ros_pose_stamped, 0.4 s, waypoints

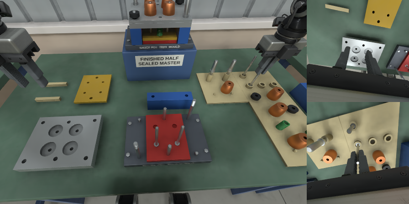R 522 -391 85, 0 0 -100, 5 -100 0, 7. L 370 300 173, 0 0 -100, 0 -100 0, 39. Base. Head 0 52. Camera 115 0 418, 62 0 -79, 0 -100 0
right_pose: {position: {x: 0.5222, y: -0.3913, z: 0.0853}, orientation: {x: 1.000, y: 0.026, z: 0.000, w: 0.001}}
right_gripper: {position: 0.0068}
left_pose: {position: {x: 0.3701, y: 0.3001, z: 0.1732}, orientation: {x: 1.000, y: 0.000, z: -0.001, w: 0.001}}
left_gripper: {position: 0.0392}
base: {forward: 0.0000, left: 0.0000, turn_left: 0.000}
head: {pan: 0.001, tilt: 0.907}

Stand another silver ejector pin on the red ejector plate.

right_pose: {position: {x: 0.4959, y: -0.3462, z: 0.1438}, orientation: {x: 1.000, y: 0.027, z: 0.001, w: 0.000}}
right_gripper: {position: 0.0000}
left_pose: {position: {x: 0.3697, y: 0.3005, z: 0.1733}, orientation: {x: 1.000, y: 0.000, z: -0.001, w: 0.001}}
head: {pan: 0.000, tilt: 0.906}
